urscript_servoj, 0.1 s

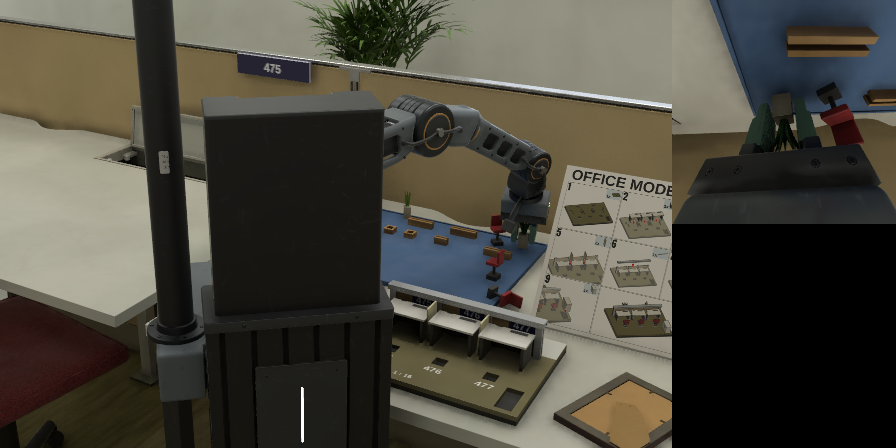R joints 61 74 45 11 48 -39, 408 -568 43, 24 -13 -96, 48 88 0, 27. Torso joints 489. Base. Camera -1267 136 812, 91 -16 -39, -17 -99 0
servoj([1.0618, 1.2894, 0.7912, 0.1996, 0.8339, -0.6810])
rq_move(183)
set_torso([0.489])
set_base([0.000, 0.000, 0.0000])

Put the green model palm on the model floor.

servoj([1.0618, 1.2758, 0.7988, 0.1983, 0.8404, -0.6794])
rq_move(255)
set_base([0.000, 0.000, 0.0001])
